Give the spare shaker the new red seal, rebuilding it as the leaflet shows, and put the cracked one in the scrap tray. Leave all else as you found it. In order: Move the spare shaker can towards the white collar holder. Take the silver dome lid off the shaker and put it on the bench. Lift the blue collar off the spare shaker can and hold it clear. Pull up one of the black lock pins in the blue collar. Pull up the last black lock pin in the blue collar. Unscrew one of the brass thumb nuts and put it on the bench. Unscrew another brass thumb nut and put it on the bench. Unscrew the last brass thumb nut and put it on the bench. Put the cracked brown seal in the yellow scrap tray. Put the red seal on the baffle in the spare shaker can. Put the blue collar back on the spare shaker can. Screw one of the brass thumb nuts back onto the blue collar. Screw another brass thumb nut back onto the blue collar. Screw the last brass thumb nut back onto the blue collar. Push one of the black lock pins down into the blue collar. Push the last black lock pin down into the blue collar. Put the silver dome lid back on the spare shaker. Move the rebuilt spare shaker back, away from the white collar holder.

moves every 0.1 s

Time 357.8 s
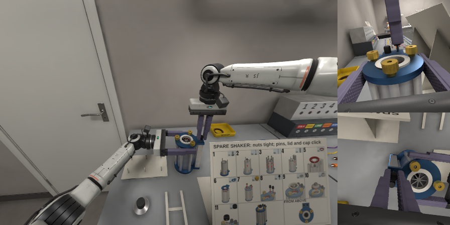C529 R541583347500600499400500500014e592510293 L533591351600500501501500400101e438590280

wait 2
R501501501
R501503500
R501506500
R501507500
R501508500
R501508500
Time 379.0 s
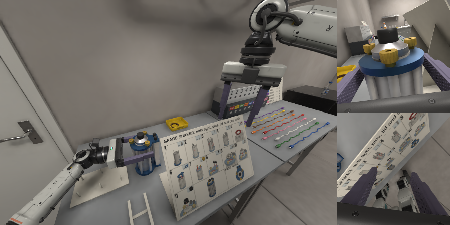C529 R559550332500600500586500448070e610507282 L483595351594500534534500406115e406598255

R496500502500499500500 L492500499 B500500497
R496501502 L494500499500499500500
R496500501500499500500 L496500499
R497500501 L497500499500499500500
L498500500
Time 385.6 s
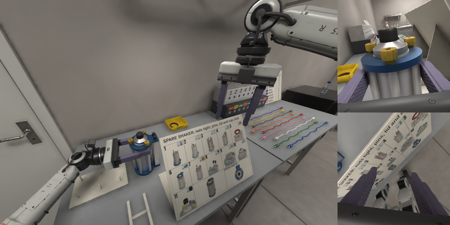C529 R557550332500600500586500449070e608507283 L480595351593501537537499407084e404598252

L495485515501489500500
L493482519502486499500
L491484523502483498500
L489489527501480498500
L488492529501478499500
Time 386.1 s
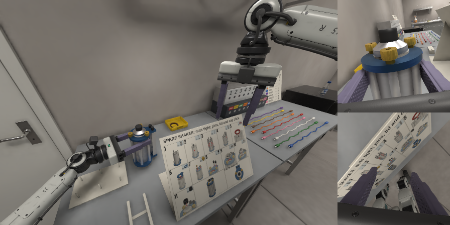C529 R557550332500600500586500449070e608507282 L476592363578502563563500422084e401597249

L489492527501479499500
L492491519502486499500
L496489511502492499500
L502487508502494498500e482471517
L498490508502494499500
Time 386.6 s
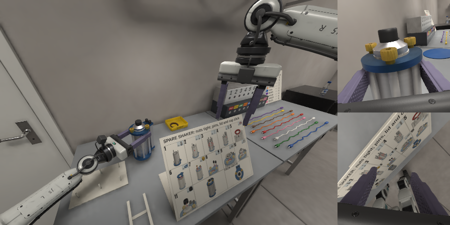C529 R557550332500600500586500449070e608507282 L473591373559501581581499441084e395588253

L493493508501493500500
L490494510501492500500
L490491516502487500500
L488491523502481500500
L486490527502478500500
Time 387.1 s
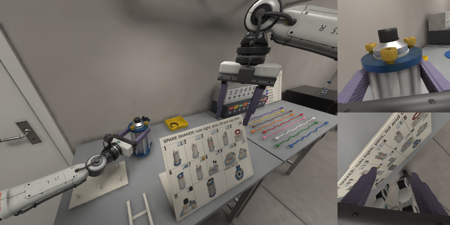C529 R557550332500600500586500449070e608507282 L467592381538502592592500462084e392573265

L487490528502479500500
L486490527503479500500
L486490526503478499500
L486490526503478499500
L486489525503478500500
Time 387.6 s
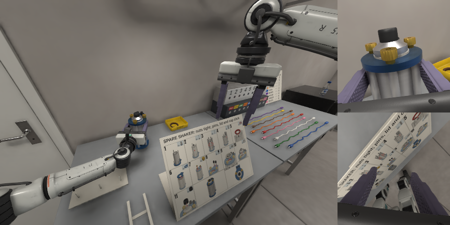C529 R557550332500600500586500449070e608507282 L459592396496503600600500504084e408577277

L486490523502479500500
L488491521502481500500
L491493518503484501500
L493496513503487501500
L496499507502492500500
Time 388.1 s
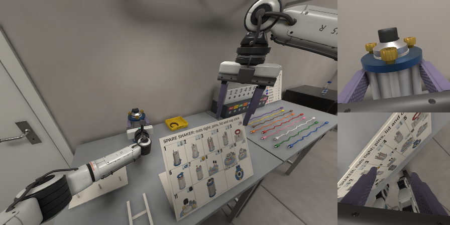C529 R557550332500600500586500449070e608507282 L453593407462502592592500538084e432578287

L498499503502497500500
L500498500
L500500499
L500501500
L500502500500500500500
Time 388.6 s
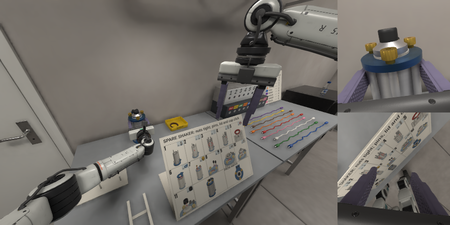C529 R557550332500600500586500449070e608507283 L452595408459500591591500541084e436578288

hold
L499502500500500500530
hold
hold
hold
L500502500
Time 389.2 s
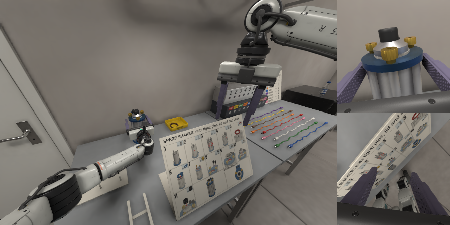C529 R557550332500600500586500449070e608507283 L452595408459500591591500541114e436579288

hold
hold
hold
L500501500500500500503
hold
L500500500500500500510
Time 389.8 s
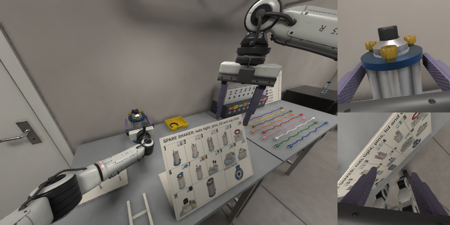C529 R557550332500600500586500449070e608507283 L452596408459500591591500541124e436579288

L501499499
L501498498500502500504
L502497494500505500500e481499497
L504495489500508500500e471499494
L506490484500512500500
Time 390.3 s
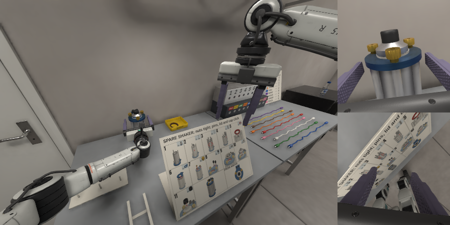C529 R557550332499600500586500449070e608507283 L454594404468500595595500532128e429579286

L506486479500515500500
L503480475501516500500
L502476472501516500500
L499475470500515500500
L496475467500514500500
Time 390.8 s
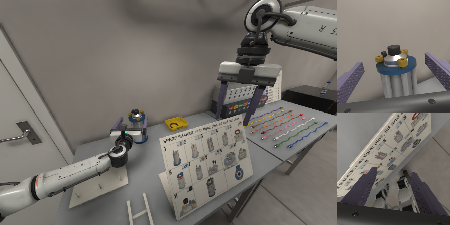C529 R557550332499600500586500449070e608507283 L455582389497501600600500503128e402574275

L493478464501513500500
L491482462501511500500
L490485463500510500500
L491488468500508500500
L493491477501505500500
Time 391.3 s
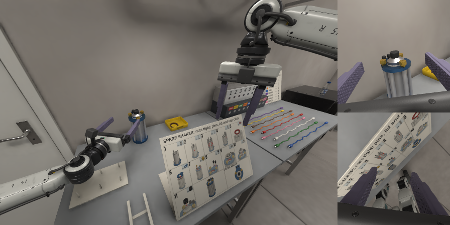C529 R557550332499600500586500449070e608507283 L451574369515501599599500485128e382565258

L495494487501503500500
hold
hold
L500500500500500500500
hold
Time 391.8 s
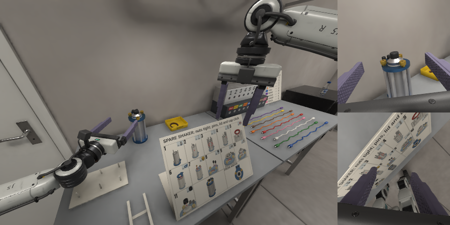C529 R557550332500600500586500449070e608507283 L450573367517500598598500483128e380564254

L500500500
hold
hold
hold
hold
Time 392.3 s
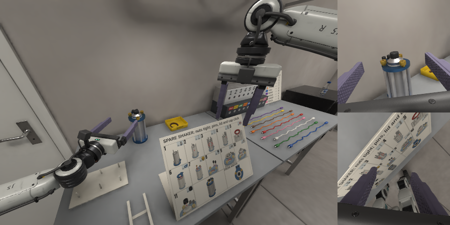C529 R557550332500600500586500449070e608507283 L450573367517500598598500483128e380564254

done
